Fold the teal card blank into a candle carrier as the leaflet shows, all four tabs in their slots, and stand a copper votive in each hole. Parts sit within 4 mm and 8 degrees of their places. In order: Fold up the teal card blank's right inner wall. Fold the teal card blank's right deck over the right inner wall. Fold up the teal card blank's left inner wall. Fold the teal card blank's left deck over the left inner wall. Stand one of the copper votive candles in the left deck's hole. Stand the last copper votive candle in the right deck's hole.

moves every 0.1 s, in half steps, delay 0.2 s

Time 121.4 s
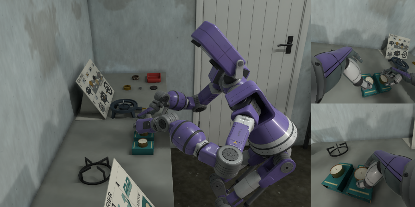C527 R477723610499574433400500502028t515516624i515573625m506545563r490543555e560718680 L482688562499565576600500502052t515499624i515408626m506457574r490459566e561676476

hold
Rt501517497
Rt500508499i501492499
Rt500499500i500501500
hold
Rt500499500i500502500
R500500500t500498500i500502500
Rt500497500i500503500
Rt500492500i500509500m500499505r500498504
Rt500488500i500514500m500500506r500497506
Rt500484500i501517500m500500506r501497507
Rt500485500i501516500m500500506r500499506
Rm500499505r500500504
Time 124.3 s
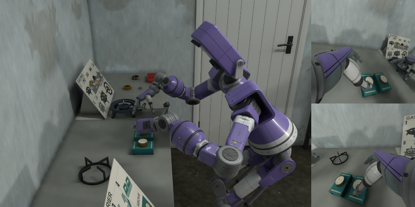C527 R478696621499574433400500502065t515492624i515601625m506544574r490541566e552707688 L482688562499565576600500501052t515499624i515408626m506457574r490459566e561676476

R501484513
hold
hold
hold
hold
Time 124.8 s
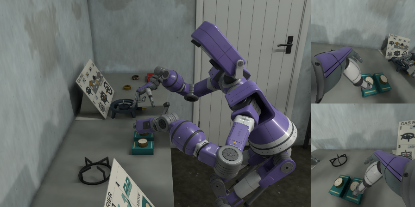C527 R478691625499574433400500502065t515492624i515601625m506544574r490541566e552704690 L482688562499565576600500502052t515499624i515408626m506457574r490459566e561676476

hold
hold
hold
hold
hold
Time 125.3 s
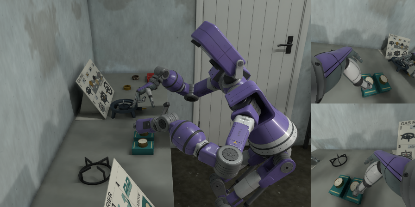C527 R478691625499574433400500502065t515492624i515601625m506544574r490541566e552704690 L482688562499565576600500502052t515499624i515408626m506457574r490459566e561676476

done
